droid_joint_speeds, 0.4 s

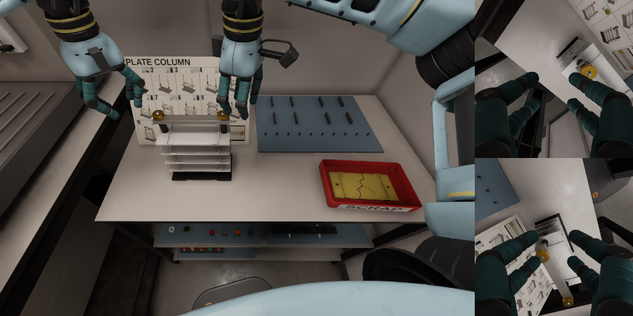R joints 114 33 -90 96 -69 100 100, 453 -106 313, 1 0 -100, -81 59 -1, 34, tips 18 -25 131, 19 25 131, -19 25 131, -19 -25 131. L joints 111 31 -92 81 -74 101 -9, 516 139 312, 1 -1 -100, 50 -87 1, 34, tips 18 25 131, 19 -25 131, -19 -25 131, -19 25 131. Torso joints 764. Base. Camera 127 -18 575, 58 -14 -80, -24 -97 0

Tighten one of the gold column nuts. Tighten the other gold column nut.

[0.02, 0.10, 0.03, 0.13, 0.03, 0.02, 0.04, 0.69, 0.000, 0.000, 0.000, 0.000, 0.000, 0.000, 0.000, 0.000, 0.000, 0.000, 0.000, 0.000, 0.01, 0.11, 0.01, 0.09, 0.00, 0.03, -0.01, 0.69, 0.000, 0.000, 0.000, 0.000, 0.000, 0.000, 0.000, 0.000, 0.000, 0.000, 0.000, 0.000, 0.000, 0.000, 0.000, 0.000]
